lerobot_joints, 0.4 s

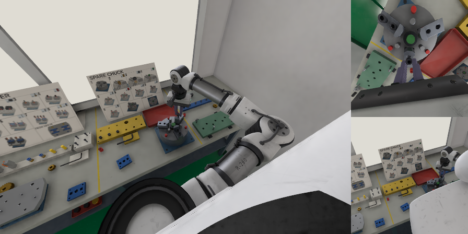R joints 87 92 -82 111 95 -96 -115, 634 -243 1001, 0 1 -100, 65 76 0, 15. Torso joints 683. Base. Head -26 49. Camera 241 -34 1472, 59 -29 -75, -44 -90 0
{"j1.pos": 87.0, "j2.pos": 92.2, "j3.pos": -82.4, "j4.pos": 110.5, "j5.pos": 95.1, "j6.pos": -96.3, "j7.pos": -115.2, "grip.pos": 14, "t1.pos": 682.8, "forward.pos": 0.0, "left.pos": 0.0, "turn_left.pos": 0.0, "pan.pos": -25.8, "tilt.pos": 48.6}

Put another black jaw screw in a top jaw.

{"j1.pos": 87.1, "j2.pos": 91.8, "j3.pos": -82.8, "j4.pos": 110.4, "j5.pos": 94.5, "j6.pos": -96.1, "j7.pos": -115.3, "grip.pos": 0, "t1.pos": 682.8, "forward.pos": -0.1, "left.pos": 0.1, "turn_left.pos": 0.0, "pan.pos": -25.8, "tilt.pos": 48.6}
